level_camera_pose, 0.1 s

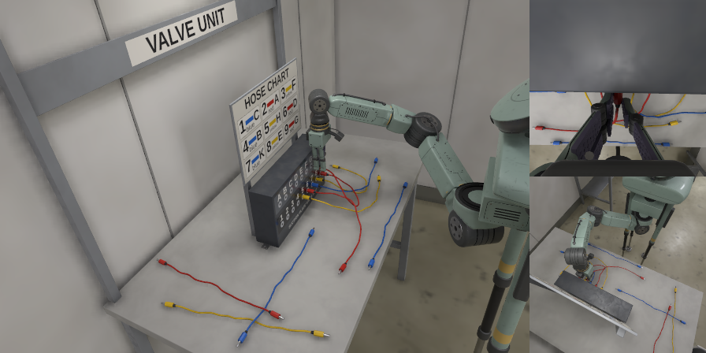R 121 759 1217, 0 100 0, 48 0 88, 14. Base. Camera 934, -6 54 84, 99 11 0
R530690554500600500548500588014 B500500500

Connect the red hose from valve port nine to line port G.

R529690555499600500548500588000
